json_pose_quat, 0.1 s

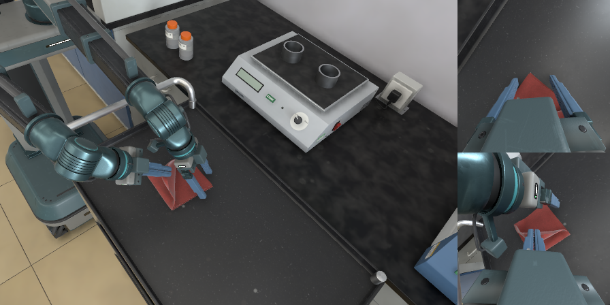R 775 133 928, 9 70 -71, 70 -56 -45, 2. L 838 212 879, 31 25 -92, 64 -77 0, 68. Camera 1148 -78 1580, -39 46 -79, 66 74 11
{"right": {"position": [0.775, 0.133, 0.928], "rotation": [0.332, -0.863, -0.334, -0.183], "gripper": 0.002}, "left": {"position": [0.838, 0.212, 0.879], "rotation": [0.067, -0.922, -0.331, -0.191], "gripper": 0.068}}

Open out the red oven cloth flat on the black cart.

{"right": {"position": [0.775, 0.133, 0.929], "rotation": [0.336, -0.862, -0.333, -0.183], "gripper": 0.000}, "left": {"rotation": [0.067, -0.921, -0.331, -0.192]}}
